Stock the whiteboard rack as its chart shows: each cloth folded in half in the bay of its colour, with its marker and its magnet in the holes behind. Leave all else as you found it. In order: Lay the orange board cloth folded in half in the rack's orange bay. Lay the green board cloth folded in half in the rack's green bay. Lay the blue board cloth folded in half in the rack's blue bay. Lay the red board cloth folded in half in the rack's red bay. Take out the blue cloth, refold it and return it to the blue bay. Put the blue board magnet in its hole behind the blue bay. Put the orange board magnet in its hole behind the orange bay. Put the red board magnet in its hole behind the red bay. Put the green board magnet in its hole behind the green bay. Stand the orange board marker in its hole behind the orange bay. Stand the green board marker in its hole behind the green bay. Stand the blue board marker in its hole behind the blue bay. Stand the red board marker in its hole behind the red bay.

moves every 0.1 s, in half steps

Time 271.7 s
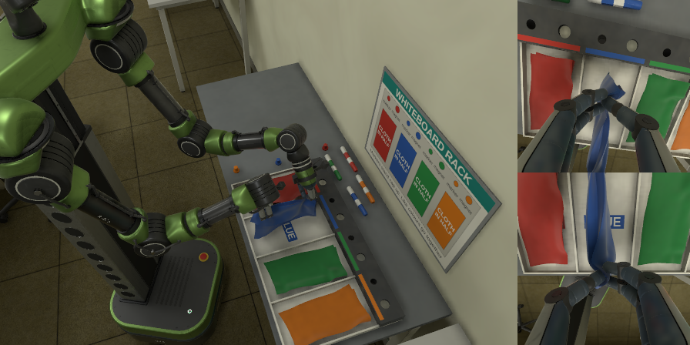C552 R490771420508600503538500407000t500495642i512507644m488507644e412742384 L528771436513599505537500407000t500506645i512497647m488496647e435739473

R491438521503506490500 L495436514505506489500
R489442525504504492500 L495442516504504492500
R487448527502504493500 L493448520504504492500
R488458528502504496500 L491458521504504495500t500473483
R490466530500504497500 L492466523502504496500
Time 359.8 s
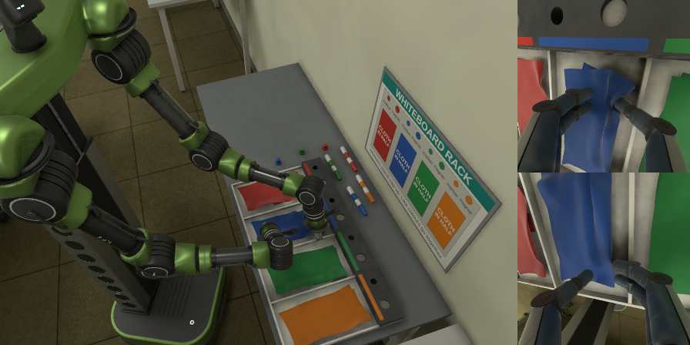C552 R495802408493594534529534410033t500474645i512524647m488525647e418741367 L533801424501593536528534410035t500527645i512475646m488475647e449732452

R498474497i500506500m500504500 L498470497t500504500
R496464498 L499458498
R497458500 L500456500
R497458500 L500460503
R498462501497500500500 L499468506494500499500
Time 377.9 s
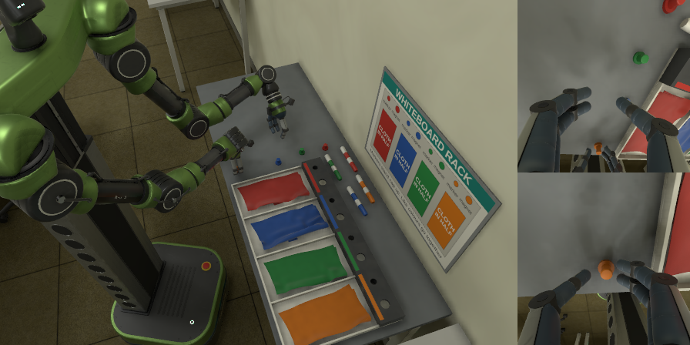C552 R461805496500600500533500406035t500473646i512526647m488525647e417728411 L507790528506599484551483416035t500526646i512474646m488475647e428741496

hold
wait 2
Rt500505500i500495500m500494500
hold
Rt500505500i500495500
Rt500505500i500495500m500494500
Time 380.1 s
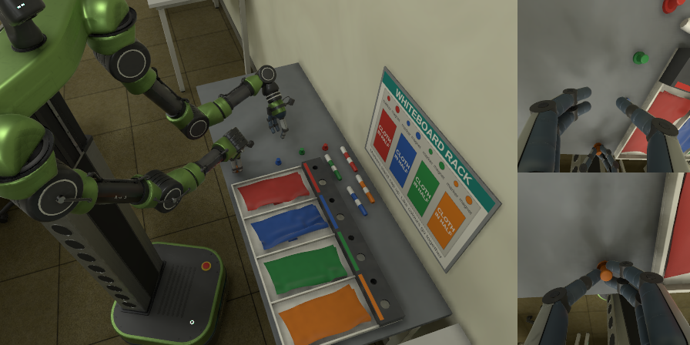C552 R461806496500600500533500406003t500489645i512512647m488507646e417728411 L507790528506599484551483416035t500526646i512474646m488475647e428741496

R499488498
R499476498
R501456494
R502444489
R506442474502498499500
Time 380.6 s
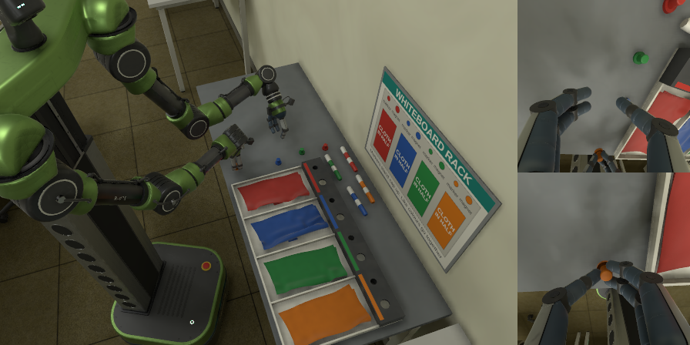C552 R461800495500600500533500406003t500489645i512512647m488507646e417729410 L507790528506599484551483416035t500526646i512474646m488475647e428741496

R511450457500496497500
R519460431501492494500
R528464413501488492500 L498498497
R535470395502486489500 L498498494
R538476386502484489500 L497498490503500500500
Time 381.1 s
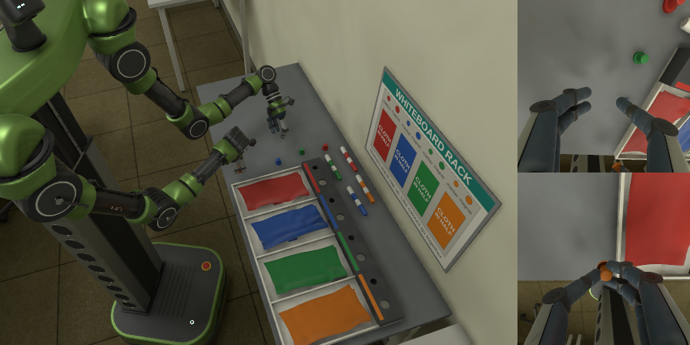C552 R465792484504600502538500407003t500489645i512512647m488507646e414736399 L507790528506599484551483416035t500526646i512474646m488475647e428741496

R540484385502484489500 L497498482504500502500
R538490389500484490500 L497500472507500502500
R534494394500486490500 L497504465508500501500
R530496399500486490500i500490496 L495506459508500501500
R530498399500486490500 L497506458508500501500
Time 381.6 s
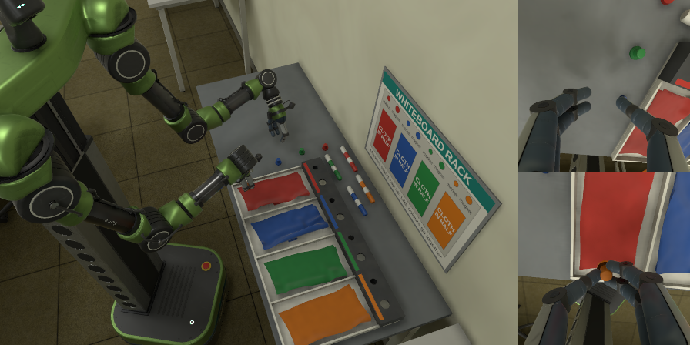C552 R474789459512599505548498413003t500489645i512512647m488507646e410742386 L506791523505599489551488415035t500526646i512474646m488475647e425743492

R530498399500486490500 L495508456510500503500
R532498398500488490500 L497508458510500503500
R532498398499488491500 L495510459510500503500
R530498399499488491500 L498510460508500501500
R530500399499486491500 L498512460507500502500
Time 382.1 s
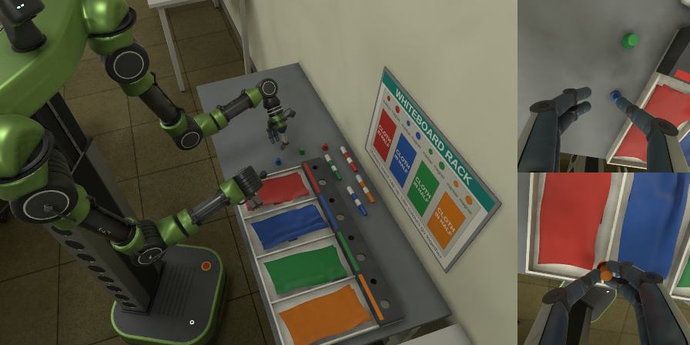C552 R482789438518598506556495417003t500489645i512512647m488507646e407744378 L506793514503600495551495414035t500526646i512474646m488475647e422745487

R527498398499486491500 L496512461506500501500
R525498398499488491500 L496512464506500501500
R524496404499490491500 L492516466506500501500
R522496412499490491500 L493516470
R520498426500490493500 L494514475503500500500
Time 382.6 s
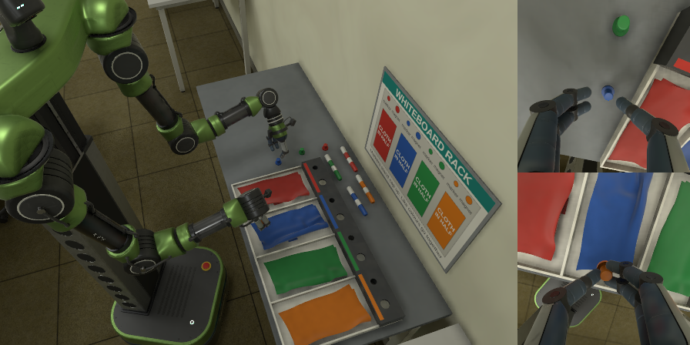C552 R488789417523597508563491423003t500489645i512512647m488507646e405745372 L505796507501600499551499414035t500526646i512474646m488475647e419746483

R517498438498492494500 L496512481503500500500
R510500453 L497508485
R506500468498496497500 L499504491
R501500482 L498502494
hold
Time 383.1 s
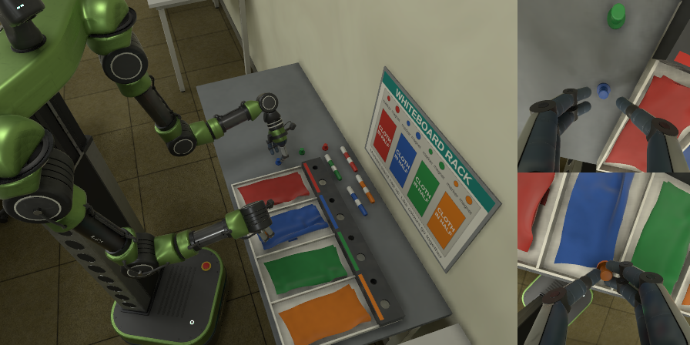C552 R490789408526596508566489426003t500489645i512512647m488507646e405746369 L505798504501600500551500414035t500526646i512474646m488475647e418746482

hold
R499498498
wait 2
L499508498
L502518499
L500526497
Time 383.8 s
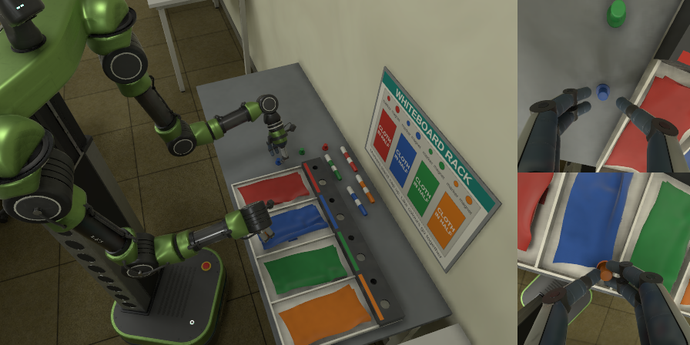C552 R490789408526596508566488426003t500489645i512512647m488507646e405746369 L505800504501600500551500414035t500526646i512474646m488475647e418746482

L499530498
Rt500507498i500490495m500495498 L497526500
L497522500
hold
hold
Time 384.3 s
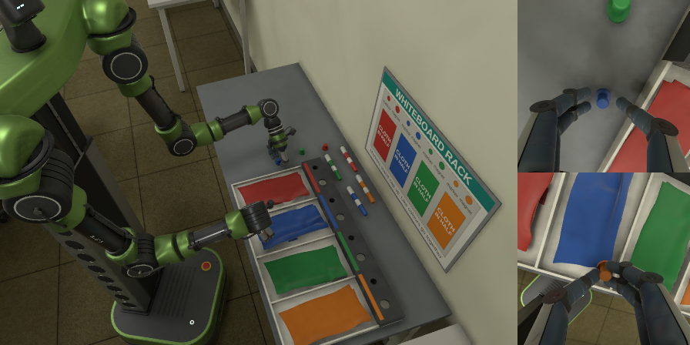C552 R490789408526596508566488426003t500488645i512511646m488507646e405746369 L505805504501600500551500414035t500526646i512474646m488475647e418746482

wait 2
Lt500496500i500504500m500504500
Lt500495500i500505500m500505500
Lt500495500m500505500
Lt500495500i500505500m500505500
Lt500495500i500505500m500505500
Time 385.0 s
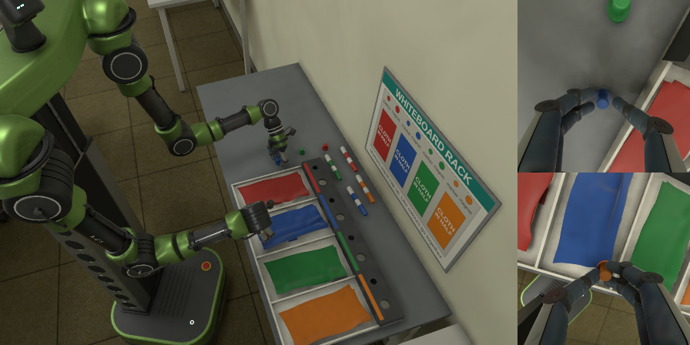C552 R490789408526596508566488426003t500488645i512511646m488507646e405746369 L505805504501600500551500414023t500520646i512480646m488481647e418746482

Lt500495500i500505500m500505500
Lt500495500i500505500m500505500
Lt500495500i500505500m500505500
Lt500495500i500505500m500505500
Lt500495500i500505500m500505500
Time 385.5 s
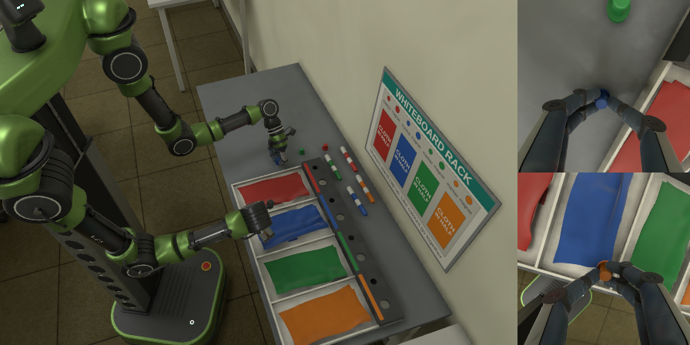C552 R490789408526596508566488426003t500488645i512511646m488507646e405746369 L505805504501600500551500414010t500513646i512487647m488487647e418746482

Lt500495500i500505500m500505500
Lt500500499i500502500m500500499
Lt500495498i500502499m500503499
Lt500492496i500505497m500506497
Lt500489496i500507497m500509497
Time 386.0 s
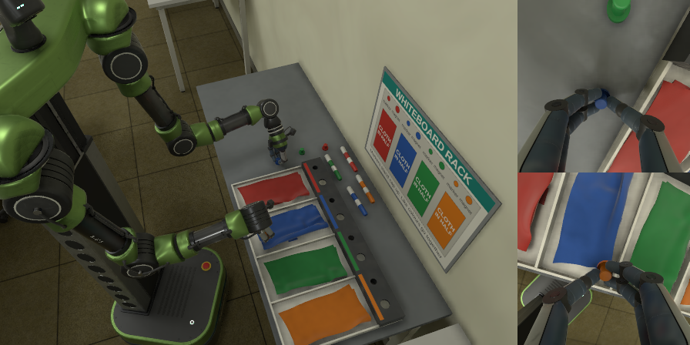C552 R490789408526596508566488426003t500488645i512511646m488507646e405746369 L505805504501600500551500414006t500511645i512489646m488488647e418746482

Li500507497
hold
Lm500508497
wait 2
L500488500
L500474500
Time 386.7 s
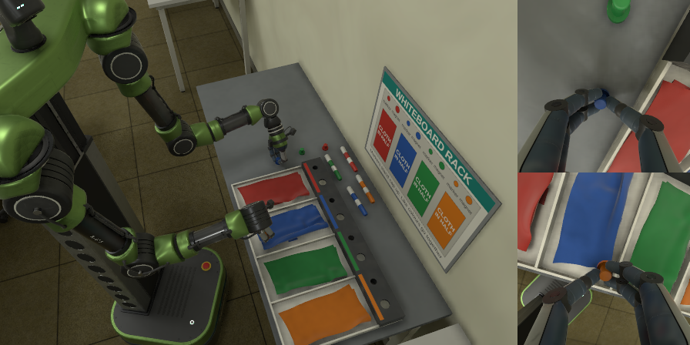C552 R490789408526596508566488426003t500488645i512511646m488507646e405746369 L505805504501600500551500414004t500510645i512489646m488489647e418746482

L502454496
L505440489
L512436476
L525440462
L540446443501498502500
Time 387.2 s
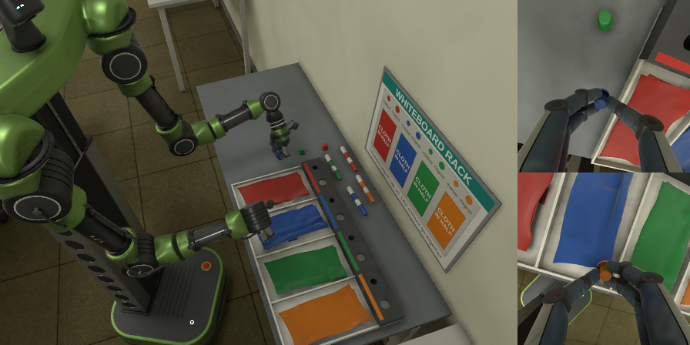C552 R490789408526596508566488426003t500488645i512511646m488507646e405746369 L508794501501600500551500414004t500510645i512489646m488489647e419746481

L553452427500496500500
L564458411500496500500
L570464402500496500500
L572474398500496500500
Rt500509496m500496498 L571482397499496498500
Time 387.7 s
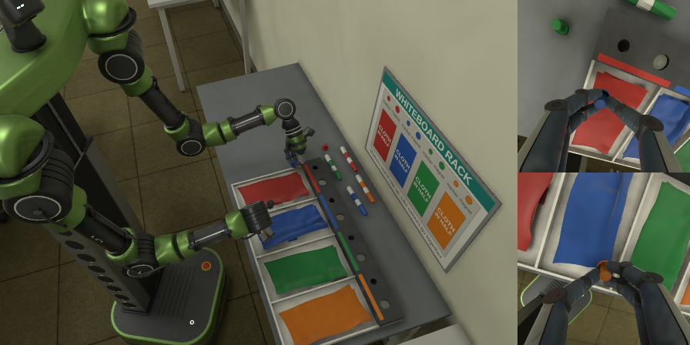C552 R491789408526596508566488426003t500488645i512511646m488507646e405746369 L521786484500600501554501416004t500510645i512489646m488489647e428744479

L567490402499496498500
L565494406499496498500
L563496410499496498500
L562496412499496498500
L562496412499496498500
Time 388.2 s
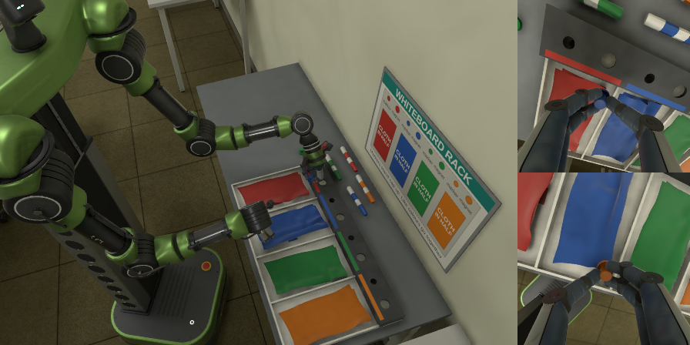C552 R490789408526596508566488426003t500489645i512511646m488507646e405746369 L536785463500600501556500417004t500510645i512489646m488489647e439739475

L561498414
L558498413500496497500
L555500413
L553500417502496499500
L550500422500496500500
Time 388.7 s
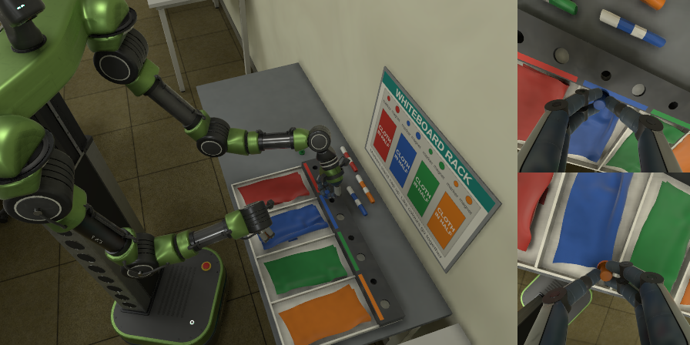C552 R490789408526596508566488426003t500489645i512511646m488507646e405746369 L549786445500600501558501419003t500509645i512489646m488489647e451733468

L547500429
L542500435499498498500
L534500445499498498500
L527500456
L521498467
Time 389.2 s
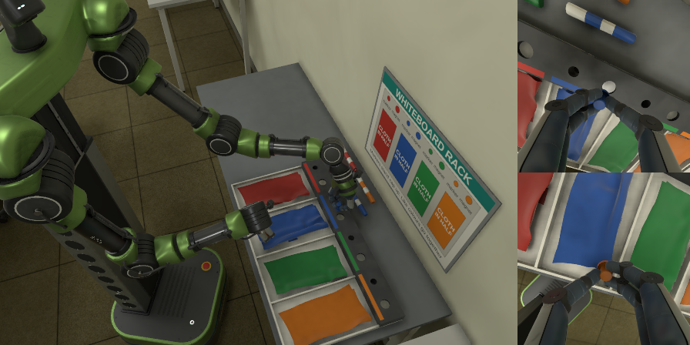C552 R490789408526596508566488426003t500489645i512511646m488507646e404746369 L557786433500600501560501420003t500509645i512489646m488489647e461725462

L515498479
L506498488
hold
L499498498
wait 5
L497498502
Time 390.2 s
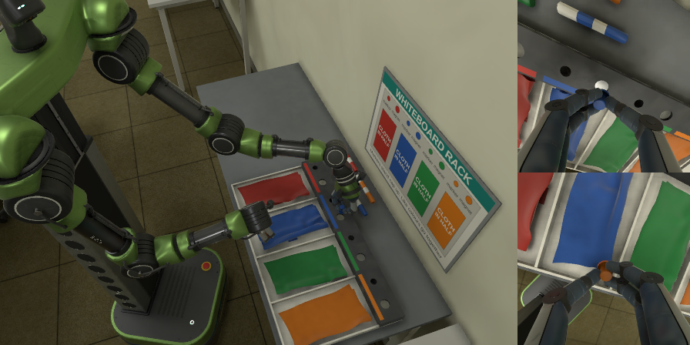C552 R490789408526596508566488426003t500489645i512511646m488507646e404746369 L559786431501600501560500420003t500509645i512489646m488489647e464722461

hold
hold
hold
L497506500
L498516501
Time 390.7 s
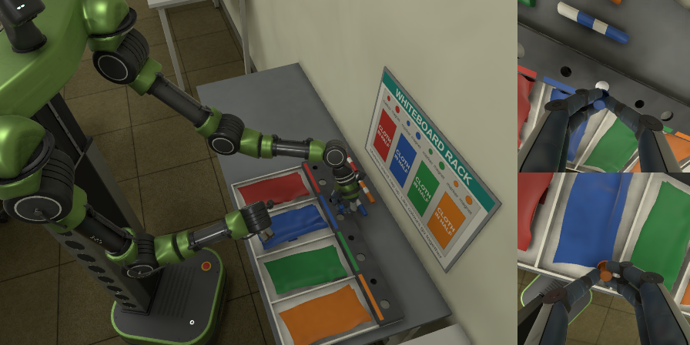C552 R490789408526596508566488426003t500489645i512511646m488507646e404746369 L559787431501600501560500420003t500509645i512489646m488489647e464722461

L498524501
L498528501
L498530501
L497528500
L499520498
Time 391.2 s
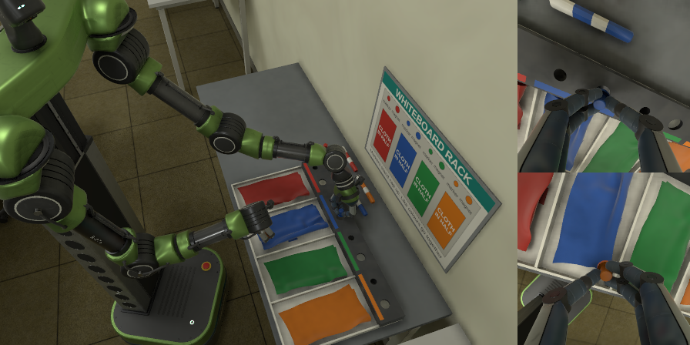C552 R490789408526596508566488426003t500489645i512511646m488507646e404746369 L559793431500600501560500420003t500509645i512489646m488489647e465721461

L499514498
hold
hold
hold
hold
L496504501
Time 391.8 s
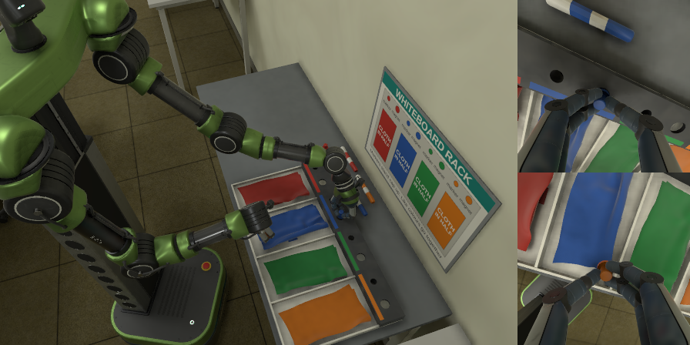C552 R490789408526596508566488426003t500489645i512511646m488507646e404746369 L559795431501600501560500420003t500509645i512489646m488489647e465720460

L496508498
L496510498
L497508500
hold
hold
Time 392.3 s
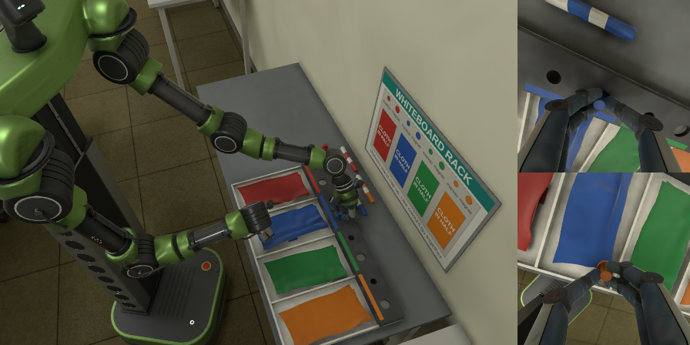C552 R490789408526596508566488426003t500489645i512511646m488507646e404746369 L559797431501600501560500420003t500509645i512489646m488489647e466720460

hold
hold
L497498500t500498498i500501499m500502498
Lt500509500i500492500m500493500
Lt500517500i500486500m500486500
Lt500517501i500485501m500485501
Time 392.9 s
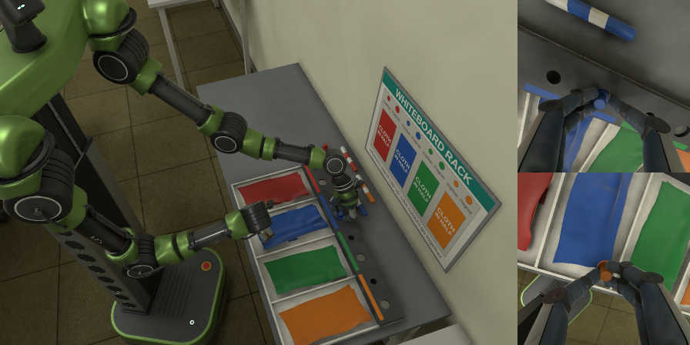C552 R490789408526596508566488426003t500489645i512511646m488507646e404746369 L559797431501600501560500420022t500520645i512481646m488481646e466720460

Lt500511501i500488501m500488501
Li500495500m500495500
Lt500501500i500499500m500499500
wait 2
R497494500 L497492500
R497480500e503482500 L497480500e504480499
R497462500e503464500 L497462500e502462499
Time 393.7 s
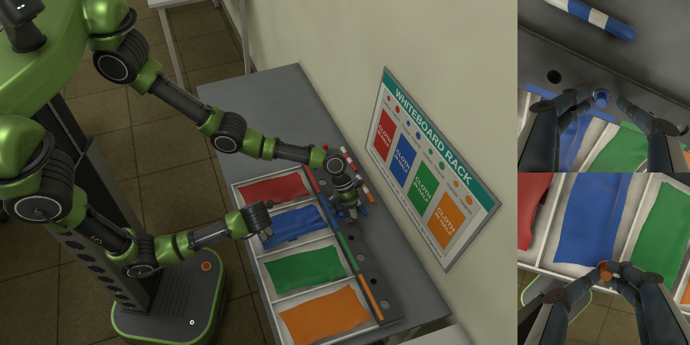C552 R490788408526596508566488426003t500489645i512511646m488507646e404745369 L559796431500600501560500420036t500527645i512474647m488474647e466720460

R497446500e504450499 L497444500e502448499
R497438500e506446501 L497436500e500446500
R497440500e506446501 L497438500e502446499
R498446501e506446501 L498446501e504444499
R500460500e503448500 L498460501e509440499
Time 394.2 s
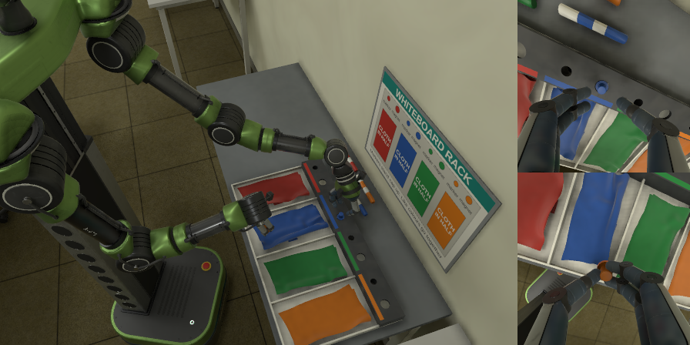C552 R490776408526596508566488426003t500489645i512511646m488507646e405735369 L559784431501600501560500420036t500527645i512474647m488474647e465710460

Le509458499
hold
R497498500
L497496500
hold
hold
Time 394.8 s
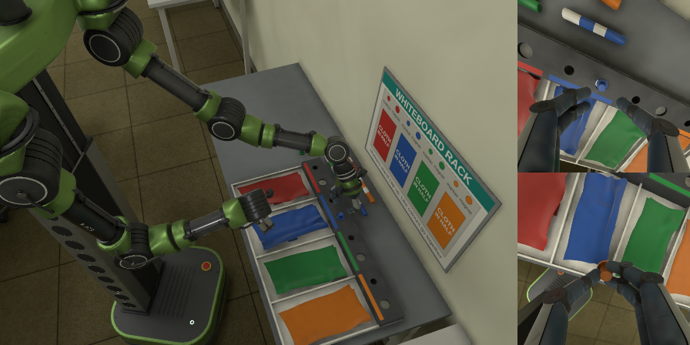C552 R490774408526596508566489426003t500489645i512511646m488507646e404731369 L559782431501600501560500420036t500527645i512474647m488474647e466705460

L480498507500502500500
L462500515500506500500
L437504526500512500500
L419504534500518500500
L405506539500522500500
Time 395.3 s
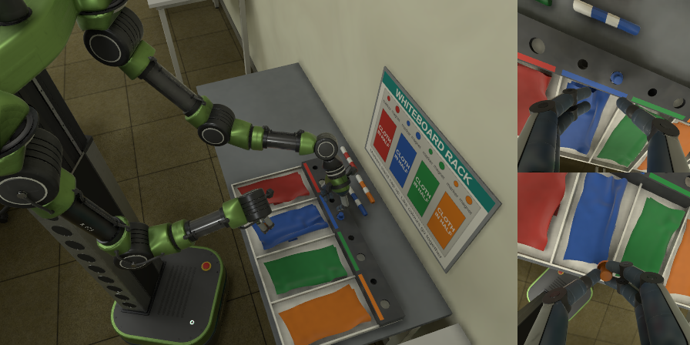C552 R490774408526596508566489426003t500489645i512511646m488507646e404731369 L551783435501600501555500417036t500527645i512474647m488474647e457714463

L402506542500522500500
L399506541500522500500
L399506541500522500500
L398506540501522502500
L404506538501522502500
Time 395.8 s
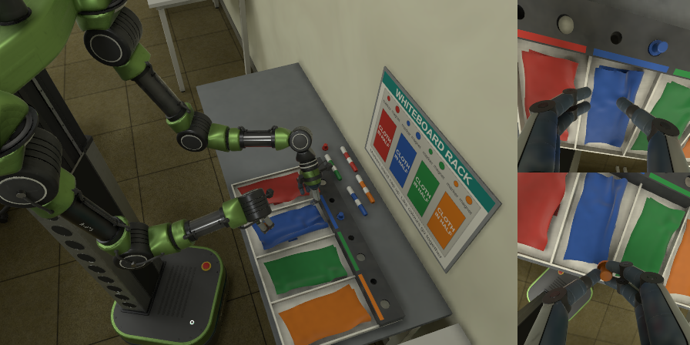C552 R490774408526596508566489426003t500489645i512511646m488507646e405731369 L529784444502600501540500408036t500527645i512474647m488474647e437726469

L419504532501518502500
L440504524500514500500
L465502513
L482502506
hold
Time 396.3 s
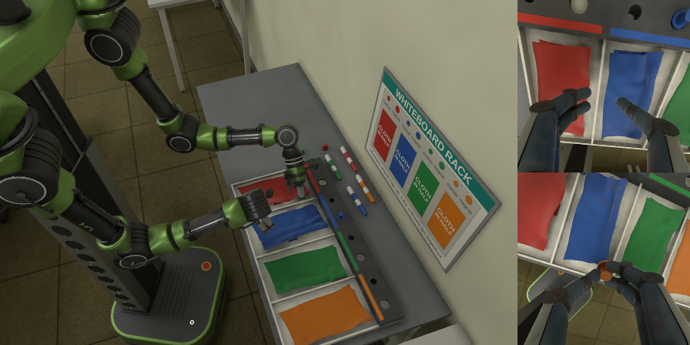C552 R490774408526596508566488426003t500489645i512511646m488507646e405731369 L519785448502600500532500405036t500527645i512474647m488474647e427730471

hold
hold
hold
B505499506
B513497517
B522494529
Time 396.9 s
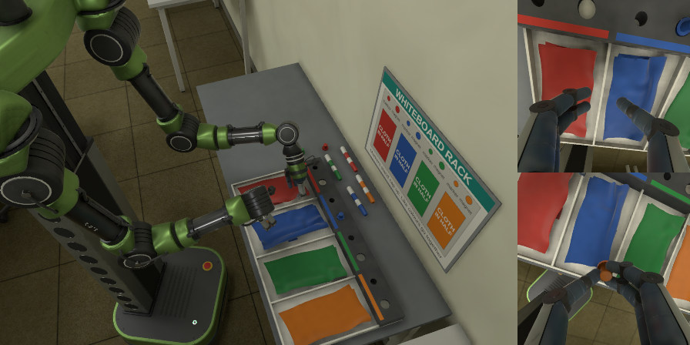C552 R493773411526596509568488428003t500489645i512511646m488507646e408731369 L521785452502600501536500407036t500527645i512474647m488474647e428730471

B531492539
B539491549
B545490557
B550489564
B553488568
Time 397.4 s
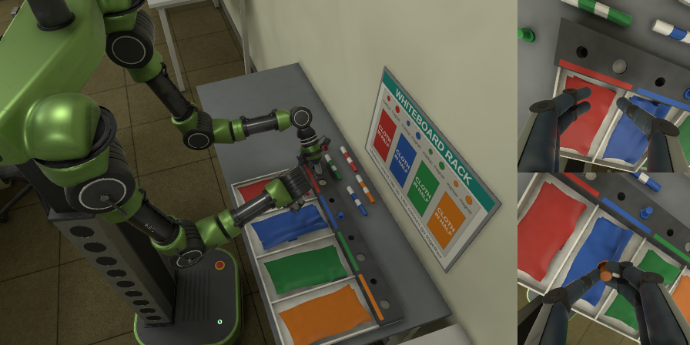C552 R517774428523596514582489444003t500489645i512511646m488507646e439731370 L535785474501600501554500416036t500527645i512474647m488474647e438730474

B555488571
B555488571
B554489570
B552489566
B547490560
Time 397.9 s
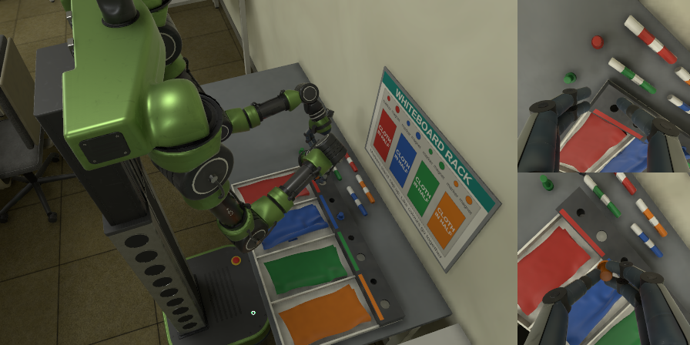C552 R539774457519596520594489467003t500489645i512511646m488507646e479731381 L545785506501600501574500433036t500527645i512474647m488474647e451730481

B541491553
L494496499500500500500 B534492544
L494496499 B526493533
B516496522
B507498510
